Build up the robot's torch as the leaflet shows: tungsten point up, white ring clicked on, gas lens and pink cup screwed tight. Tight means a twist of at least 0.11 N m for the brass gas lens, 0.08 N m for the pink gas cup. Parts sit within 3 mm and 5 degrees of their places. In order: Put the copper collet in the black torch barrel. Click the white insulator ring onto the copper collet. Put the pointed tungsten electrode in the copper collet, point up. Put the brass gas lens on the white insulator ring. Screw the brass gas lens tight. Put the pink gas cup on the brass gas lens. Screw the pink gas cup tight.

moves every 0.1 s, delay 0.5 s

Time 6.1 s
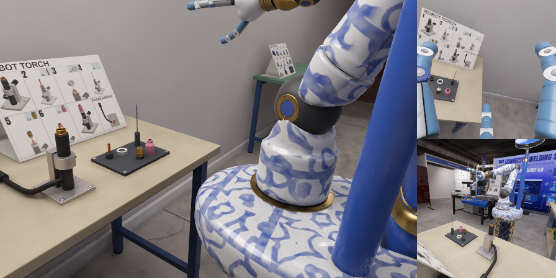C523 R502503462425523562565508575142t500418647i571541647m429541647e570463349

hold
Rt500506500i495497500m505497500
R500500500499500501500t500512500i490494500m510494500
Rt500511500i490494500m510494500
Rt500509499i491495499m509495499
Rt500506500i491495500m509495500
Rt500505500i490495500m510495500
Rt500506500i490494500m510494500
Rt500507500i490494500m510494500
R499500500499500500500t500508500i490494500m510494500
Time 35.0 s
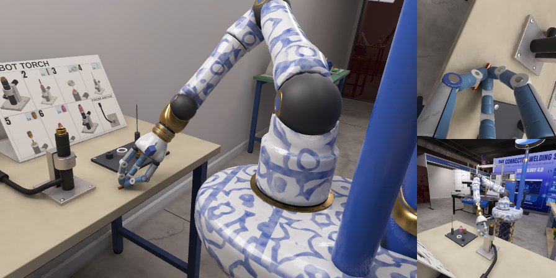C523 R452612425445577466423469555000t500494646i507505647m494505647e537501453

R498495499504503491500i495496497
R498493499505504488500
R498492499506505487500
R498492499506506487500
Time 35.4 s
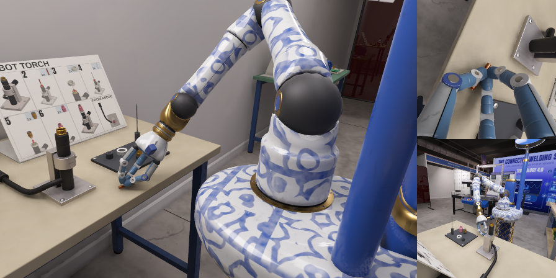C523 R452611425446578467423470556000t500494646i507504647m494504647e536499452

R497492499506506487500t500504498i494497497
R497493499506505486500m505497497
R498494499506505486500t500505498i493496496m506496496
R497494500506506487500i492496496m507496496
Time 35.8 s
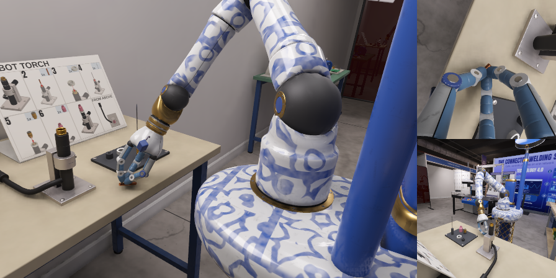C523 R452609425456586474422478558000t500493647i507504647m494504647e526489444

R498495499506506486500t500506497i492495495
R498497499506505486500t500504498i494497497m504497497
R497498500506505486500
R498499500506505487500
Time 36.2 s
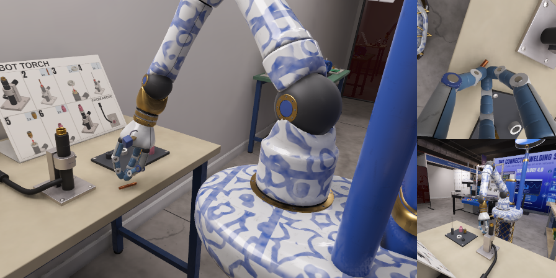C523 R452606425473595485423488563000t500493647i507504647m494504647e509477424

R499499500504503492500
R500500500502501497500
hold
hold
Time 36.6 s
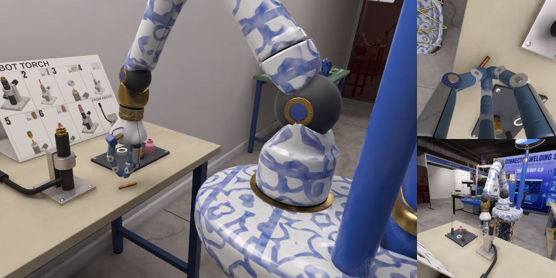C523 R451605425491599494427498569000t500493647i506504647m493504647e497474406

Rt500502499i495497498m504497498
Rt500492503i505503502m495503502
Rt500472508i524514507m480512507
Rt500443505i547527504m458525506
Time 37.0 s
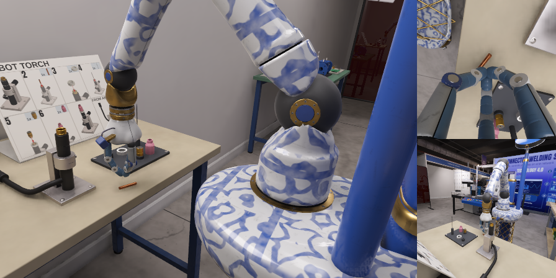C523 R451604426501600499430501572000t500493647i506504647m493504647e491476398

Rt500443499i554531498m446531499
Rt500462495i539522495
Rt500478493i525514493m473515492
Rm487507495
Rt500493497
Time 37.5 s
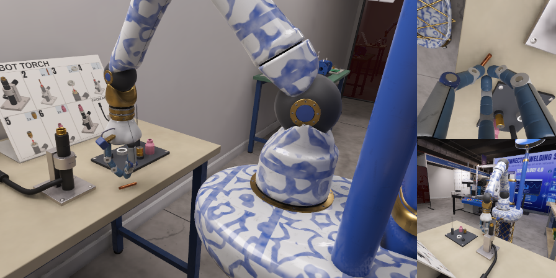C523 R451604426501600500430501571015t500483651i513508650m487507649e491476398

Rt500498499i502501499
Rt500505500i498499500m502499500
R500501500500501500500t500516500i493496500m508496500
R499502500500502500500t500513500i490494500m510494500
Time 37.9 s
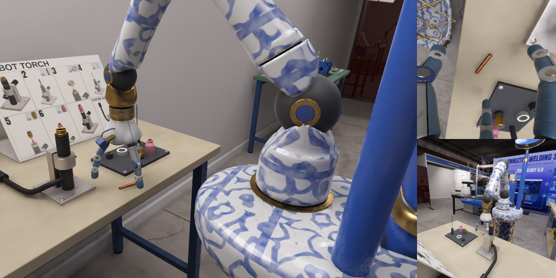C523 R451604426501600500430501571139t500422648i568539648m433539648e491476398

R499502500500502500500t500508499i491495499m510494499
R500503500t500504500i491495500m509495500
R500503500500502500500t500503500i491495500m510494500
R499503500t500504500i490494500m511494500
